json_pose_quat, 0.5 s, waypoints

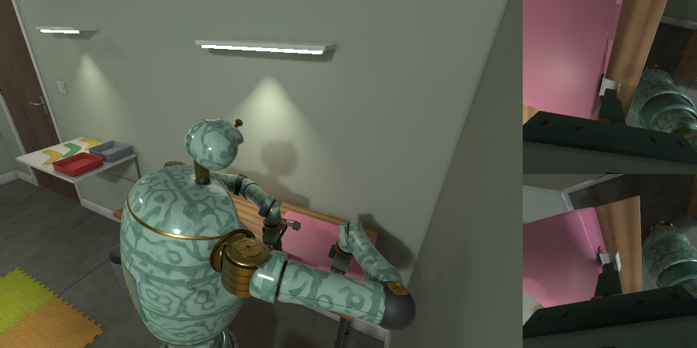R 476 -189 110, 9 20 -98, -86 -48 -17, 0. L 367 7 112, 20 -3 -98, -86 -48 -16, 0. Base. Camera -146 -651 877, 48 74 -47, 84 -54 1
{"right": {"position": [0.476, -0.189, 0.110], "rotation": [0.109, -0.860, 0.498, 0.013], "gripper": 0.000}, "left": {"position": [0.367, 0.007, 0.112], "rotation": [0.039, -0.855, 0.508, -0.095], "gripper": 0.000}, "base": [0.000, 0.000, 0.000]}

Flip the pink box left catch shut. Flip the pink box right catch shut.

{"right": {"position": [0.478, -0.188, 0.070], "rotation": [0.107, -0.860, 0.498, 0.013]}, "left": {"position": [0.369, 0.008, 0.071], "rotation": [0.040, -0.855, 0.507, -0.096]}, "base": [0.000, -0.001, -0.001]}
